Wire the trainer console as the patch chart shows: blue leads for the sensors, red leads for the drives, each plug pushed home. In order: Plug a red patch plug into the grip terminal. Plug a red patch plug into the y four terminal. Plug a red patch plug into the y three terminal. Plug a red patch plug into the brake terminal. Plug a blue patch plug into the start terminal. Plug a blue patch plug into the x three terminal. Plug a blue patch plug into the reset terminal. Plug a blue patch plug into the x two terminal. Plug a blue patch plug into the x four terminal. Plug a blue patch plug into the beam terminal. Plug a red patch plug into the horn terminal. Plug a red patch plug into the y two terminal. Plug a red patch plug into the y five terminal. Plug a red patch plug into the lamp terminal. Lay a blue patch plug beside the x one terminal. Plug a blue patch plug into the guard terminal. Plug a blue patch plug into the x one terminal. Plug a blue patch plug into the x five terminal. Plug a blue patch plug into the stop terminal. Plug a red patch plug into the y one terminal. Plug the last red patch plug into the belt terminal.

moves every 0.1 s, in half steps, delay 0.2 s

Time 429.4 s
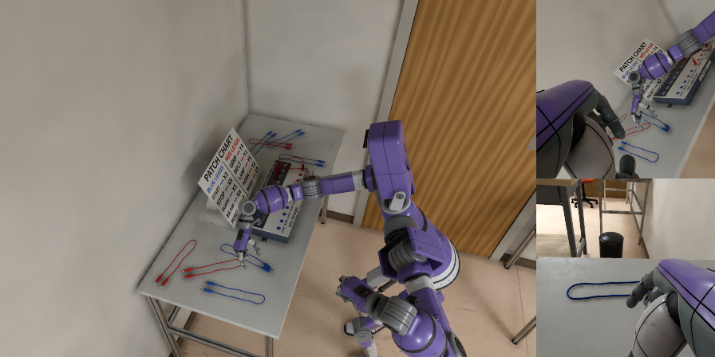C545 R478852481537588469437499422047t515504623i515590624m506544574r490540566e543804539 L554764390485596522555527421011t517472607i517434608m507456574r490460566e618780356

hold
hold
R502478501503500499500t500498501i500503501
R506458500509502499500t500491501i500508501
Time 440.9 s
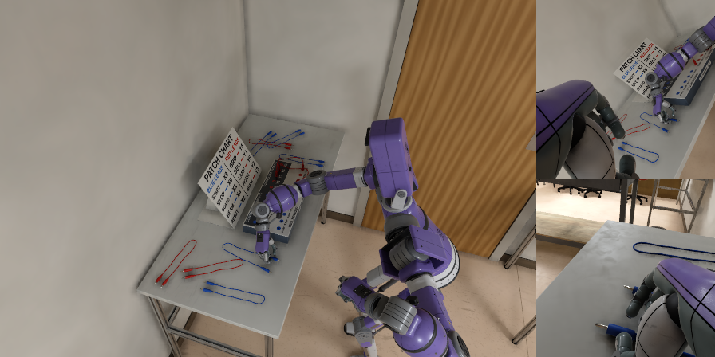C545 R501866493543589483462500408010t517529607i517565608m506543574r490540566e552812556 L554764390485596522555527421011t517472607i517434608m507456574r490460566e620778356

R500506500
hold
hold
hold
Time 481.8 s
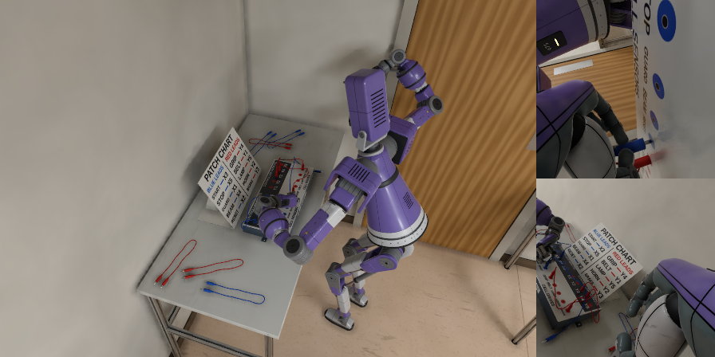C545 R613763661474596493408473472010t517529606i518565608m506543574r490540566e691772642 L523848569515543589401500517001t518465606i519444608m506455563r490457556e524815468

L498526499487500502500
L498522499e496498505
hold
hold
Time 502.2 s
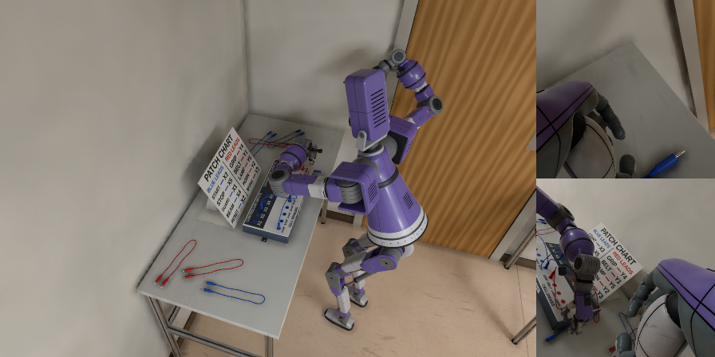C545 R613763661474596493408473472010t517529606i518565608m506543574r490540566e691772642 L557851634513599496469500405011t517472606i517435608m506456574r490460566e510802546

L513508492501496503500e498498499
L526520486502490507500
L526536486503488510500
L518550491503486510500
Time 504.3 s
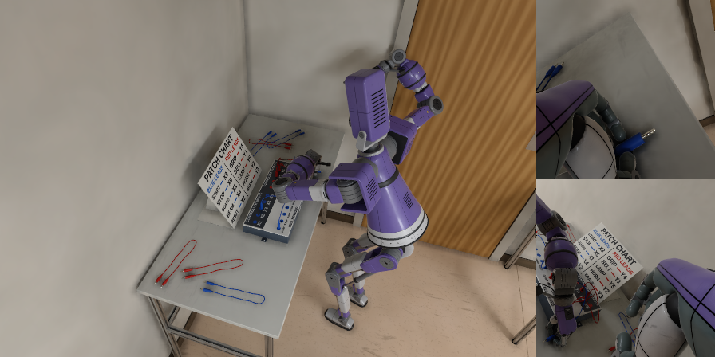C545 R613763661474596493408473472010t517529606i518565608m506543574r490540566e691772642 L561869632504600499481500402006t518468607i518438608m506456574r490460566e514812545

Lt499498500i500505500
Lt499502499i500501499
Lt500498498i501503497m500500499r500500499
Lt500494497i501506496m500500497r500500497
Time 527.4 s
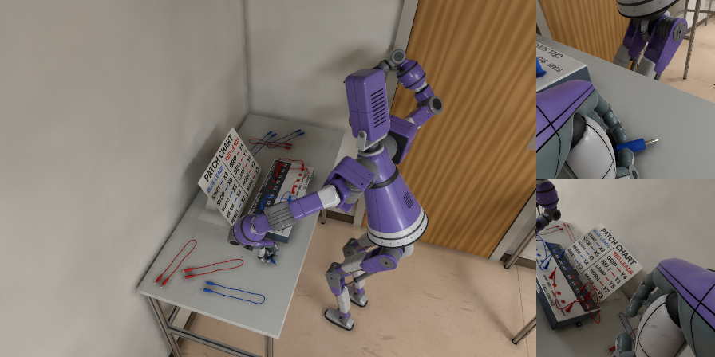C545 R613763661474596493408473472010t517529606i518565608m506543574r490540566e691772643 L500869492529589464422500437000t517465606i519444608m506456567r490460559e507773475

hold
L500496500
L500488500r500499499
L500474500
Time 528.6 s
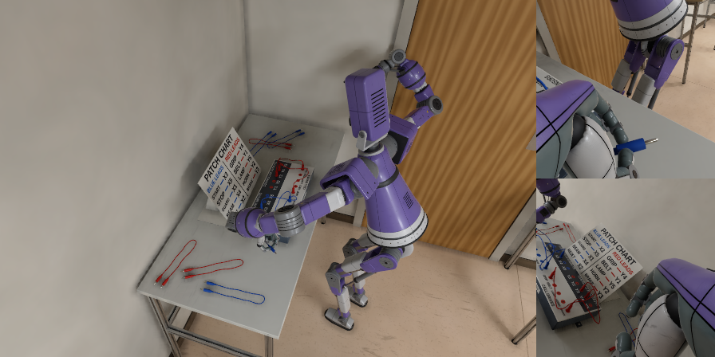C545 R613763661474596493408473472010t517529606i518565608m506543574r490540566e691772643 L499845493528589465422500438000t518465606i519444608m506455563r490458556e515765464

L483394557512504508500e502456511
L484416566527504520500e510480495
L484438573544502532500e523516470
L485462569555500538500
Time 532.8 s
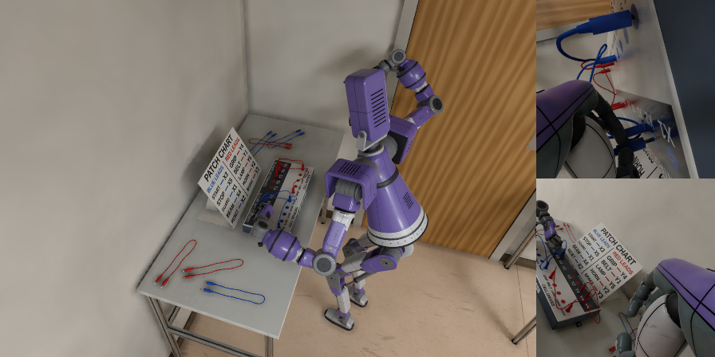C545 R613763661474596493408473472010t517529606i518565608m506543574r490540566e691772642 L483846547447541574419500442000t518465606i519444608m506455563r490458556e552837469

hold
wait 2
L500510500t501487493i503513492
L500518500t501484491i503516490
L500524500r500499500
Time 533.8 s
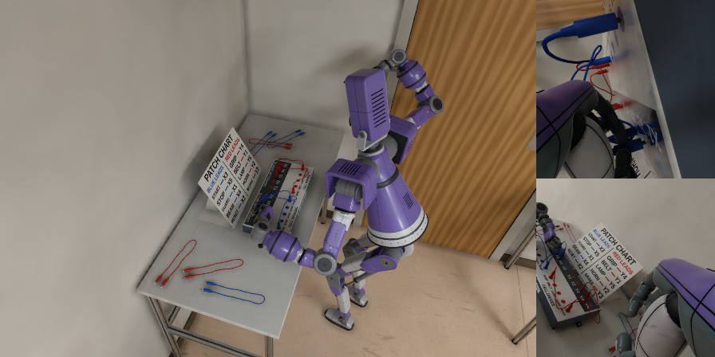C545 R614763661474596493408473472010t517529606i518565608m506543574r490540566e691772642 L483849547447541574419500442000t515464606i519444609m506455563r490457556e553838470

hold
hold
L500508500t503492496i502509495
L500498500500500500500t500501500i500501500
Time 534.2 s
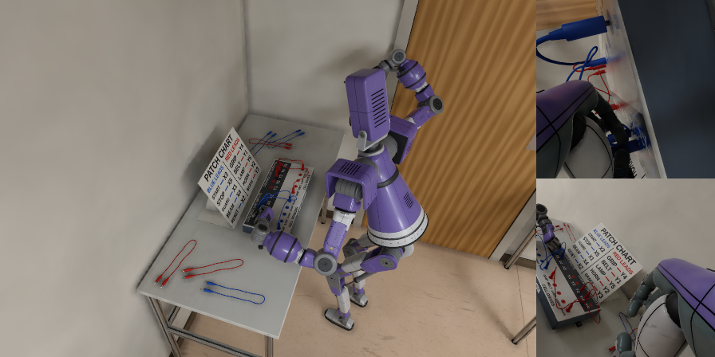C545 R614763661474596493408473472010t517529606i518565608m506543574r490540566e691772642 L483851547447541574419500442000t514464605i519444609m506455563r490457556e553838470

L504492495i500499500
L508482488t500502500i499498500
L510462484t500502500i500498499
L510444484t500501500m500500501r500501501
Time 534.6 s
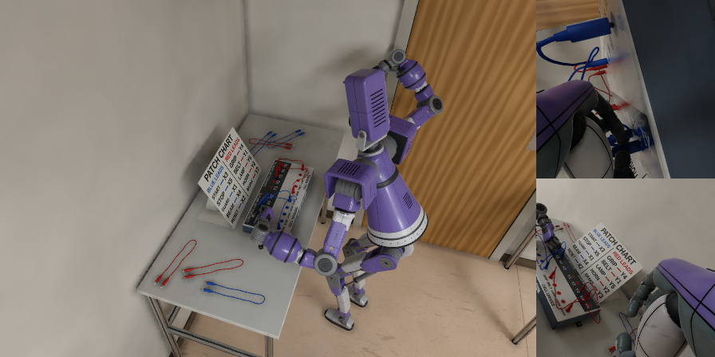C545 R613763661475596493408473472010t517529606i518565608m506543574r490540566e691772642 L484850547447541574419500442002t514465606i519443609m506455563r490457556e554838470

L505428491t501506502i499493500m500501505r500502505
L499420496499498497500t502510501i499488500m500502507r500503506
L486426485491484482500t502515502i498485500m500501508r500502507
L472442470483470463500t499515505i497484503m500500506r500501505e463446460
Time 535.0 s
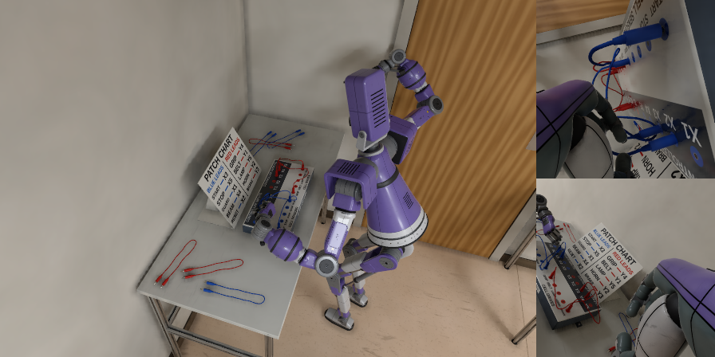C545 R613763661474596493408473472010t517529606i518565608m506543574r490540566e691772642 L485838544447541574419500442008t514470607i518438608m506456566r490458559e554836466

L465456459478458452500t498515512i498483512r500500504
L465464452477452448500t499514515i499488514m500500502
L468468451479450449500
L468468451483448452500t501504504i500497504m500500501
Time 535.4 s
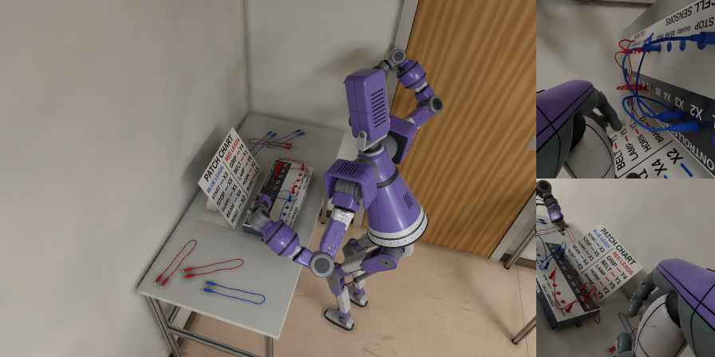C545 R613763661474596493408473472010t517529606i518565608m506543574r490540566e691772642 L480827537445563555436510424038t514489616i515416617m506457573r490460565e546826459

L469468449484444454500
L471472450488442456500
L473480449489442458500
L474486447491438459500
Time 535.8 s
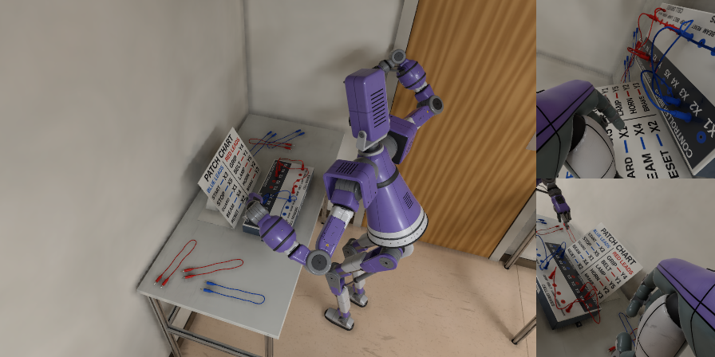C545 R613763661474596493408473472010t517529606i518565608m506543574r490540566e691772642 L474822526455585527473516405047t515495623i515411624m506457574r490460566e541814453

L476492447494438462500
L476494447495436465500
L476498447496434467500
L476498445498432470500
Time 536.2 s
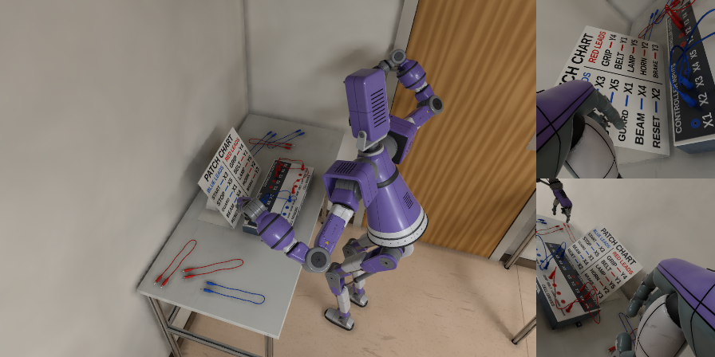C545 R613763661474596493408473472010t517529606i518565608m506543574r490540566e691772642 L469820514475596507519512403047t515495623i515411624m506457574r490460566e539806450

L477498448501432473500
L476500445502430475500
L474500447503430480500
L474500445504430482500
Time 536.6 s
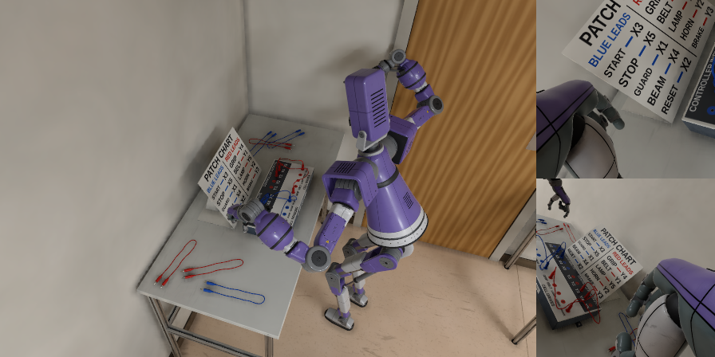C545 R613763661474596493408473472010t517529606i518565608m506543574r490540566e691772642 L465819503495600499564502423047t515495623i515411624m506457574r490460566e538803449

L474500445507428485500
L474500445506428487500
L475502443507428492500
L475500443508428494500
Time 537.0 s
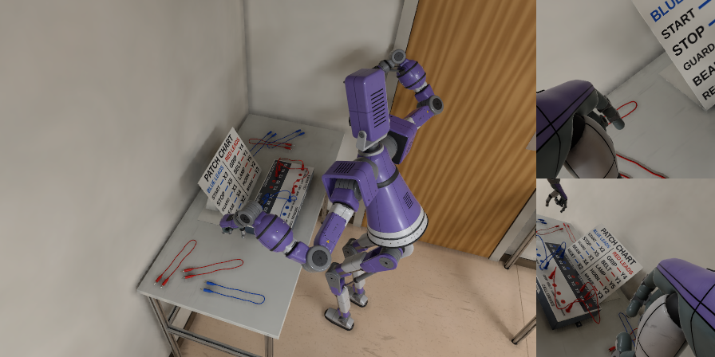C545 R613763661474596493408473472010t517529606i518565608m506543574r490540566e691772642 L460819491507600504593495463047t515495623i515411624m506457574r490460566e538802449

L474502440509426499500e506498496
L472504440510426501500
L474514439509428505500
L475524437510428508500
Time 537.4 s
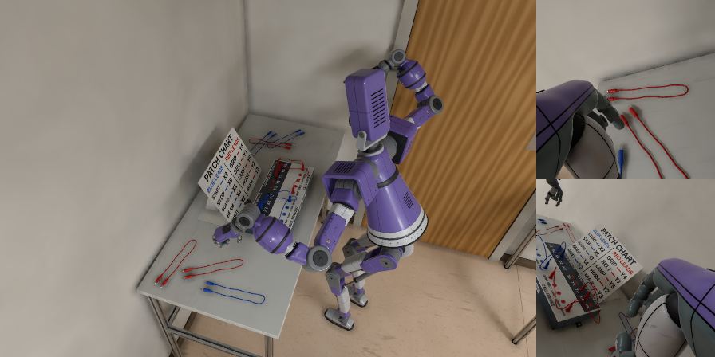C545 R613763661474596493408473472010t517529606i518565608m506543574r490540566e691772642 L455820480506599514599492513047t515495623i515411624m506457574r490460566e539802448

L476536435511428512500
L479546432511428516500
L481558430511430518500
L482568428509430522500
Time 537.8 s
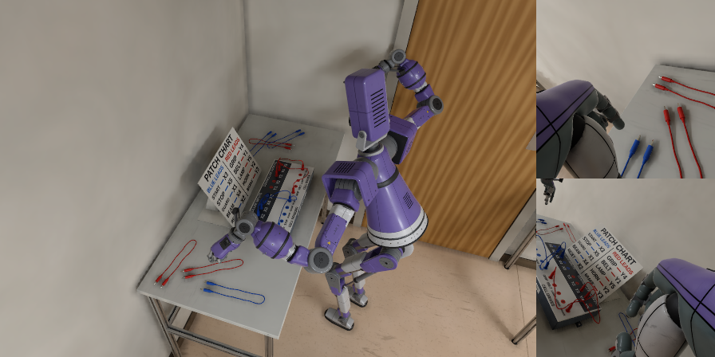C545 R613763661474596493408473472010t517529606i518565608m506543574r490540566e691772642 L449825467491597521581495559047t515495623i515411624m506457574r490460566e540804449

L483582427508432526500e523544514
L486590430508436526500
L493586447506452521500
L496576469504470514500
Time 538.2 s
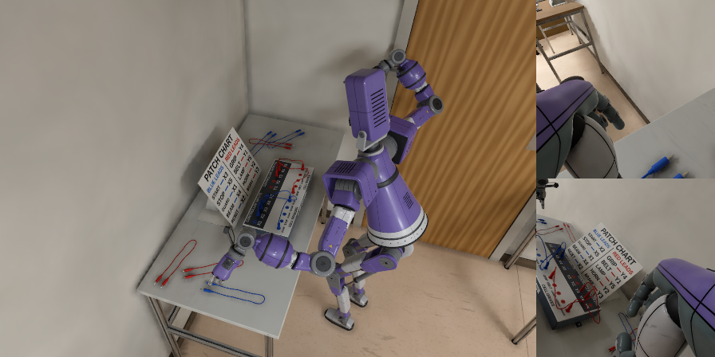C545 R613763661474596493408473472010t517529606i518565608m506543574r490540566e691772642 L445839452466592518544499590047t515495623i515411624m506457574r490460566e544813451

L498560487501486509500
L499542496
L500520500
hold
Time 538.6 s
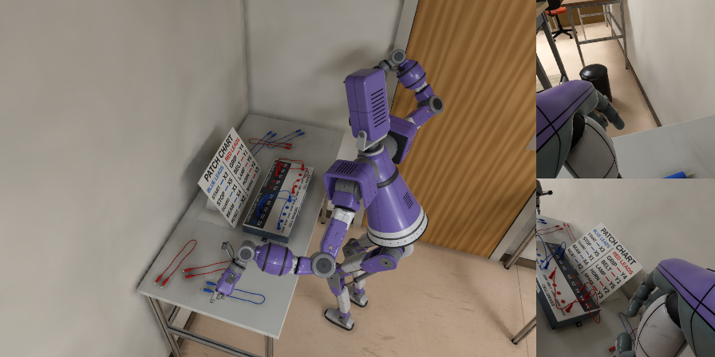C545 R613763661474596493408473472010t517529606i518565608m506543574r490540566e691772642 L443853446455588513526500597047t515495623i515411624m506457574r490460566e547821455

hold
L500500500
L497500501
L484502505
L467504510499500497500
L456510512499498496500e451482513
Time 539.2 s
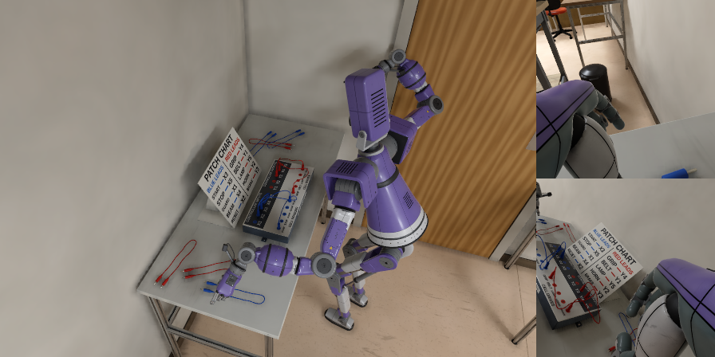C545 R613763661474596493408473472010t517529606i518565608m506543574r490540566e691772642 L443855446455588512526500597047t515495623i515411624m506457574r490460566e547822456

L451516513
L461528510499498497500
L475536506
L490536503
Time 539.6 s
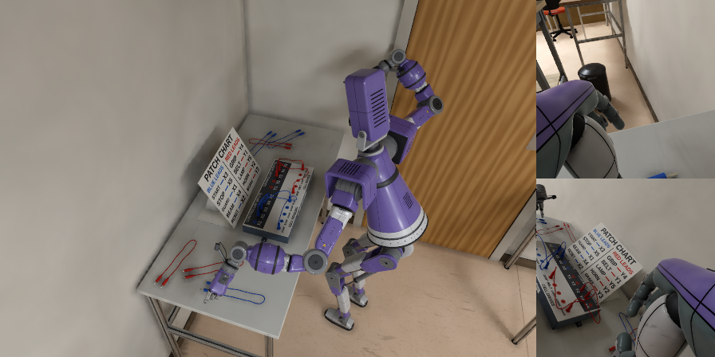C545 R613763661475596493408473472010t517529606i518565608m506543574r490540566e691772642 L435857448456589512525500597047t515495623i515411624m506457574r490460566e538819459

L500530500
L503520499
L502510501
L502504513
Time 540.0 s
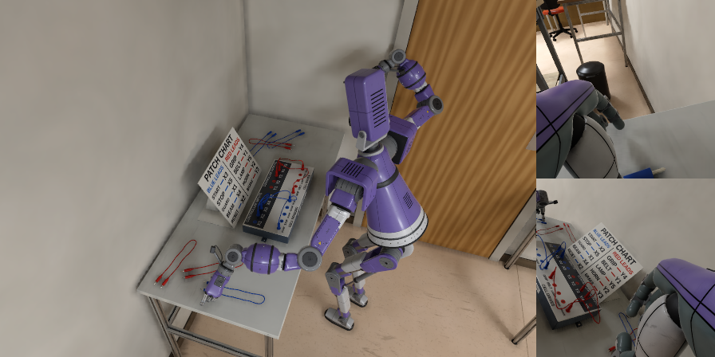C545 R613763661474596493408473472010t517529606i518565608m506543574r490540566e691772642 L432863449457590511525500597047t515495623i515411624m506457574r490460566e535820462

L506502527
L509500537
L509500535t500499499i500503496
Lt500495493i500509487
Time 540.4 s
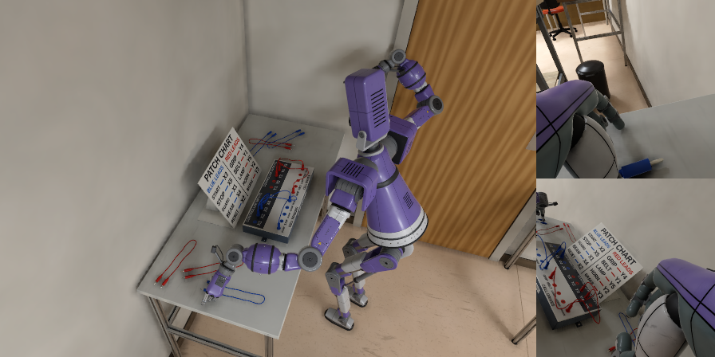C545 R613763661474596493408473472010t517529606i518565608m506543574r490540566e691772642 L433865451457589511525500597047t515495623i515411624m506457574r490460566e536822463

L501502503t501489484i501511485
L500506494t501490485i501510489
L498510493t501490491i502510496
L499512496t501491497i501509499
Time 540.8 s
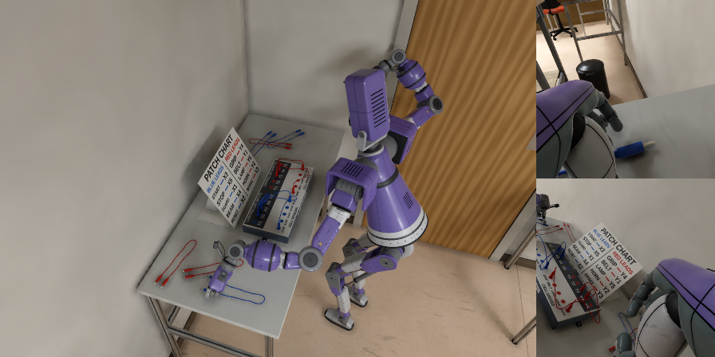C545 R613763661474596493408473472010t517529606i518565608m506543574r490540566e691772642 L434865456457589511525500597035t516489616i515421612m506457574r490460566e537823464

L499514497t501488499
L500512500i501505500
L500510500t500501499i501504498m500500499
Lt499507500i500502500m500499500
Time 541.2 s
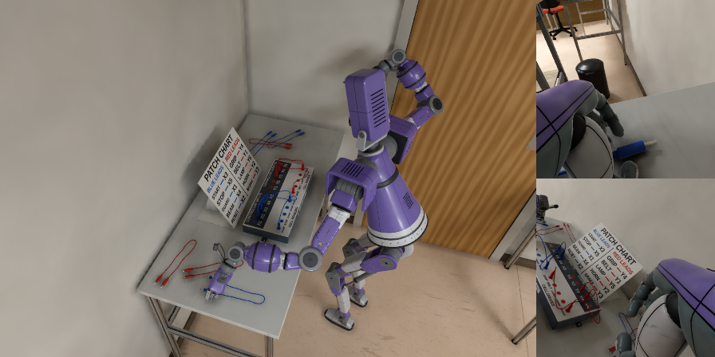C545 R613763661474596493408473472010t517529606i518565608m506543574r490540566e691772642 L434867454457589511525500597017t517476607i517431608m506457574r490460566e537824464

Lt500501500i500501500m500500501
Lm500500501
hold
Li500502500
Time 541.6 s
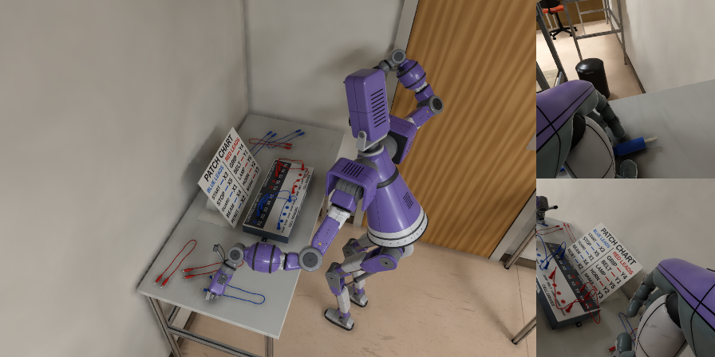C545 R613763661474596493408473472010t517529606i518565608m506543574r490540566e691772642 L434868454457589511525500597017t516477606i517434608m506456574r490460566e537824465

Lt501493498i501508497m500500498r500500498
Lt500499500i499500500m500499500r500500501
L500502500t500498500i500501500m500499500r500500501
Lt500497500i500502500m500500498r500500498
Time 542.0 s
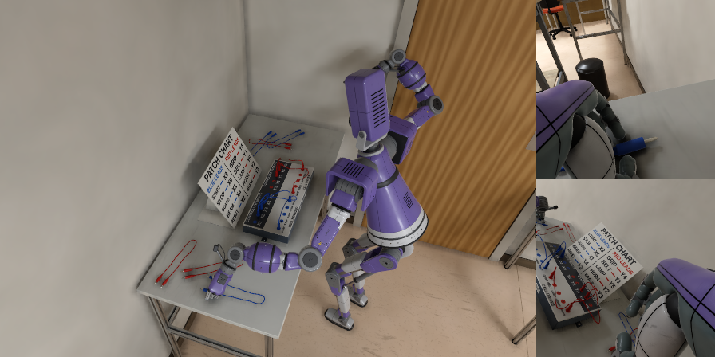C545 R613763661474596493408473472010t517529606i518565608m506543574r490540566e691772642 L434868455457589511525500597010t517472606i518437607m506457574r490460566e537824465

L500502500t500498501i500503501m500501500r501500500
Lt500496501i500504501r500500501
Lt500496501i500504501m500500502
Li500505500
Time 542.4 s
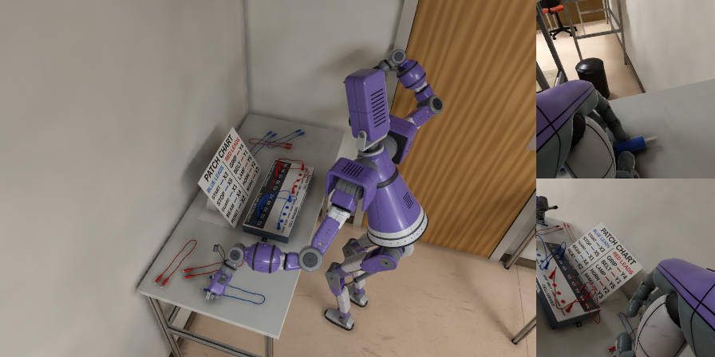C545 R613763661474596493408473472010t517529606i518565608m506543574r490540566e691772642 L434869454457589511525500597005t517468606i518440607m506457572r490460565e537824465

Lt500497500i501505500
Lt501499498i501503498r500500499
Lt501496496i501505496m500500497r500500497
Lt501493495i501507495
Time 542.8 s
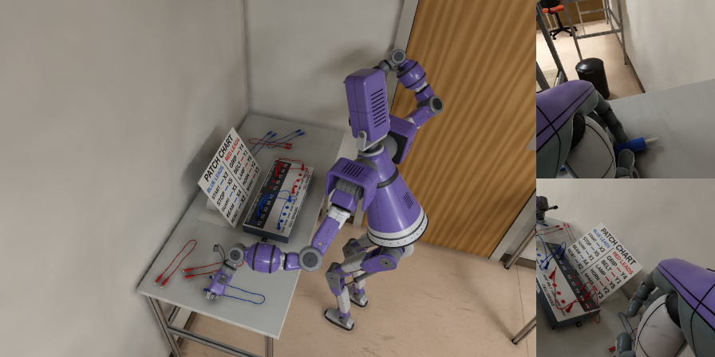C545 R613763661474596493408473472010t517529606i518565608m506543574r490540566e691772642 L434869454457589511525500597001t517466607i518443609m506457574r490460567e537824465

Lm500500497r500500497
Lt501492496i502508496m500500497r500500497
Lt501492497m500500497r500500497
Lm500500497r500500497
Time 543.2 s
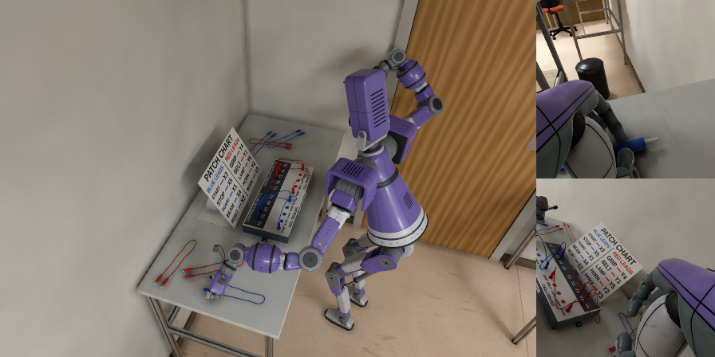C545 R613763661474596493408473472010t517529606i518565608m506543574r490540566e691772642 L434869454457589511525500597000t518465605i519444607m506457571r490460563e537824465

Lm500500497r500499497
hold
Lm500500497r500499497
hold
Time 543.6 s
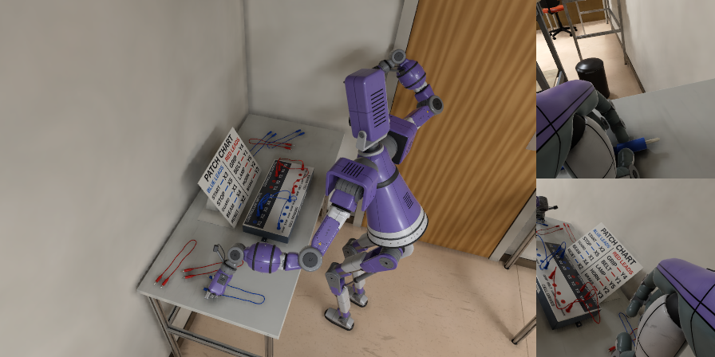C545 R613763661474596493408473472010t517529606i518565608m506543574r490540566e691772642 L434869454457589511525500597000t518465606i520444608m506457567r490459560e537824465

hold
L500494500m500499498r500499499e500492494
L500484500
L500466500
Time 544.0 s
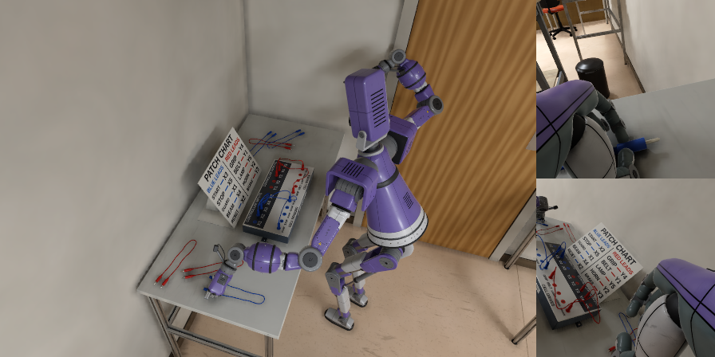C545 R613763661474596493408473472010t517529606i518565608m506543574r490540566e691772642 L434869454457589511525500597000t518465606i520444608m506456565r490458557e537824465

L499450502
L499432508498502499500
L498420518497506497500
L497404535491516495500e484460480
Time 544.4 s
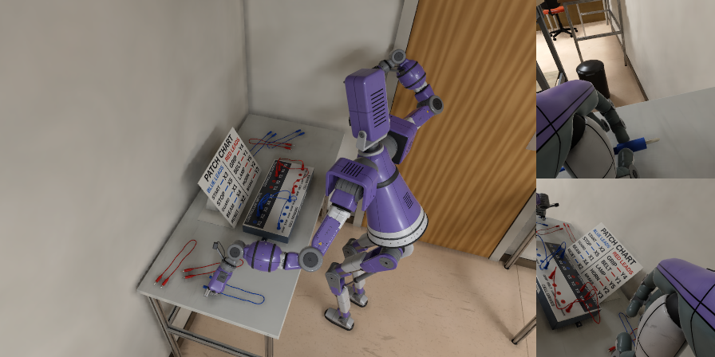C545 R613763661474596493408473472010t517529606i518565608m506543574r490540566e691772642 L434863455456589511525500597000t518465606i520444608m506455563r490457556e536822463

L497396552488524492500
L495398570482530490500
L495408583480536489500
L496418592477540488500
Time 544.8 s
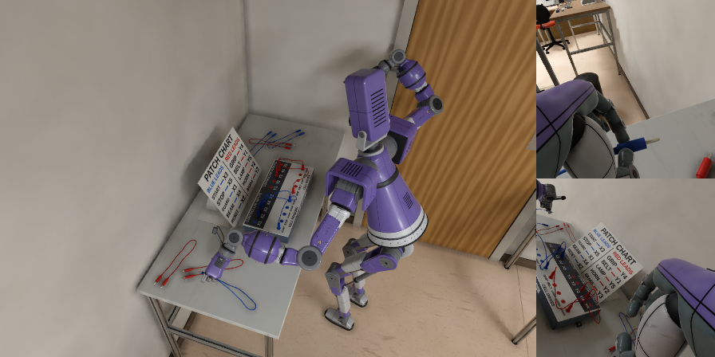C545 R613763661475596493408473472010t517529606i518565608m506543574r490540566e691772642 L434844461460591510534505594000t518465606i520444608m506455563r490457556e533815459

L500424599475544487500
L506436608470550488500e462444506
L511450616468552489500
L521470619465554490500
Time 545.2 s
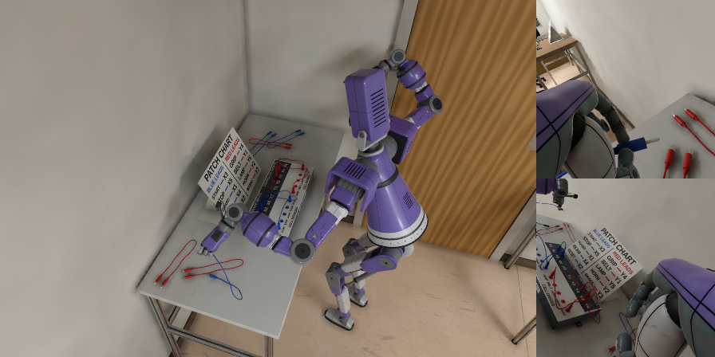C545 R613763661475596493408473472010t517529606i518565608m506543574r490540566e691772642 L434827479470595504558515580000t518465606i520444608m506455563r490457556e526805459

L529484626465558490500
L535496626463558492500
L541498624460558495500
L547500617459558497500
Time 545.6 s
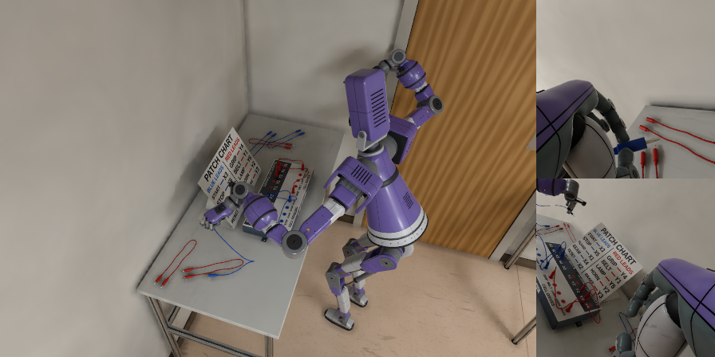C545 R613763661475596493408474472010t517529606i518565608m506543574r490540566e691772642 L438820502476596490584526547000t518465606i520444608m506455563r490457556e519800464

L552504608458558499500
L555504601460556501500
L560502598456556504500
L563504593458554507500e484510535
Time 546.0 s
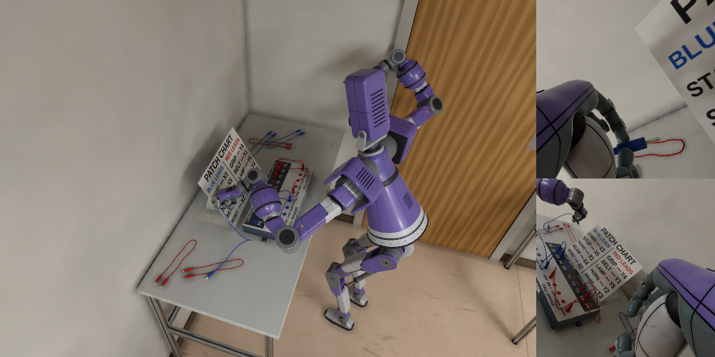C545 R613763661475596493408474472010t517529606i518565608m506543574r490540566e691772642 L447819526470591473595531501000t518465606i520444608m506455563r490457556e514804473

L570508591455556508500e486510535
L576510583456554511500e490512537
L582510576456552512500e492516537
L586518569455552514500e495518534
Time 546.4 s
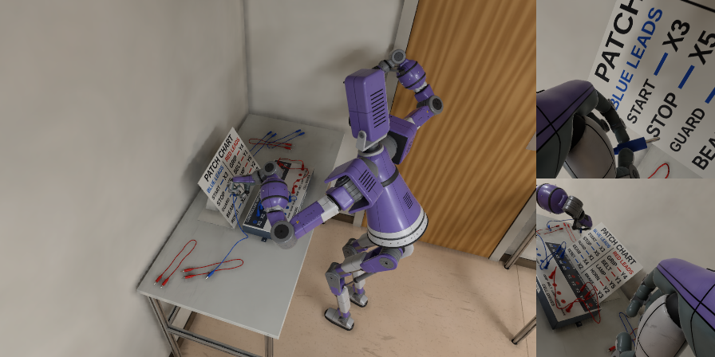C545 R613763661475596493408473472010t517529606i518565608m506543574r490540566e691772642 L461820547450577459582527449000t518465606i520444608m506455563r490457556e511808482

L588522564454552516500t502492496m500499500e498518531
L588524551456550519500e500518525
L585526541458546519500
L562538527470534515500
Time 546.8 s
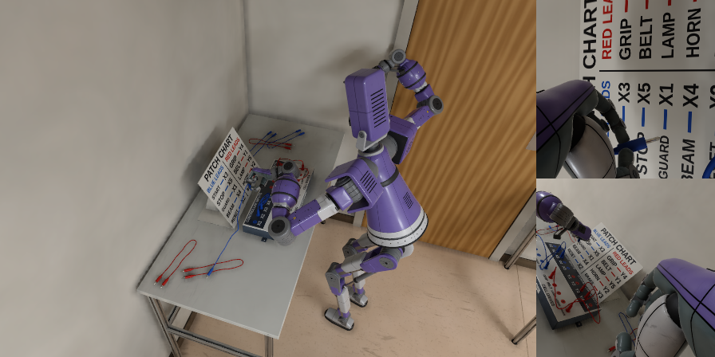C545 R613763661474596493408473472010t517529606i518565608m506543574r490540566e691772642 L476822559430559460559515420001t518465606i520444608m506455563r490457556e510810487

L532548513485518508500
L511548504493506502500
L503538499498502499500
L501520498t500491496i500509495
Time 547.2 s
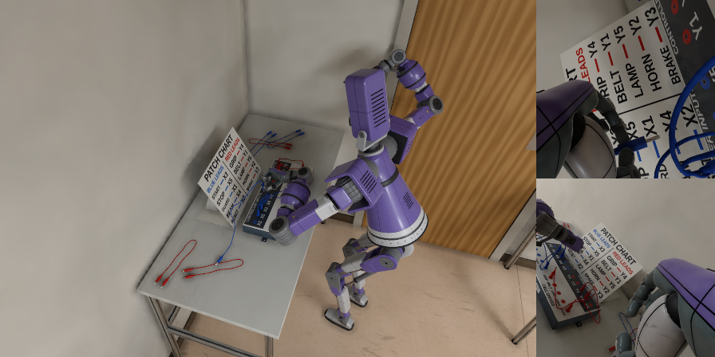C545 R613763661474596493408473472010t517529606i518565608m506543574r490540566e691772642 L488828566415542467536501407001t519465606i520444608m506455563r490457556e511815490

hold
hold
hold
hold
